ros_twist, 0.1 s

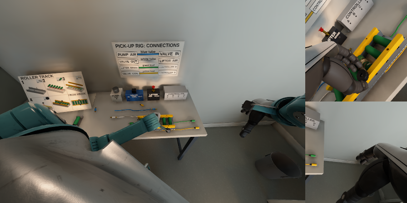R 458 -114 347, 0 0 -100, 100 0 0, 96, tips 15 -12 123, 21 106 124, 4 106 125. L 398 227 76, 0 1 -100, -90 -43 0, 33, tips 14 -22 125, 24 -70 126, 6 -71 125. Base. Head 35 47. Camera 102 46 669, 56 39 -73, 57 -82 0

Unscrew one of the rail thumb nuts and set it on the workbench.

right_twist: {linear: {x: 0.000, y: 0.000, z: 0.000}, angular: {x: 0.00, y: 0.00, z: 0.00}}
right_gripper: {position: 0.096}
right_thumb: {thumb_x: 0.000, thumb_y: 0.000, thumb_z: 0.000}
right_index: {index_x: 0.000, index_y: 0.000, index_z: 0.000}
right_middle: {middle_x: 0.000, middle_y: 0.000, middle_z: 0.000}
left_twist: {linear: {x: 0.005, y: -0.004, z: -0.002}, angular: {x: -0.06, y: 0.04, z: -2.10}}
left_gripper: {position: 0.034}
left_thumb: {thumb_x: 0.000, thumb_y: 0.000, thumb_z: 0.000}
left_index: {index_x: 0.000, index_y: 0.000, index_z: 0.000}
left_middle: {middle_x: 0.000, middle_y: 0.000, middle_z: 0.000}
cmd_vel: {linear: {x: 0.000, y: 0.000}, angular: {z: 0.00}}
head: {pan: 0.00, tilt: 0.00}
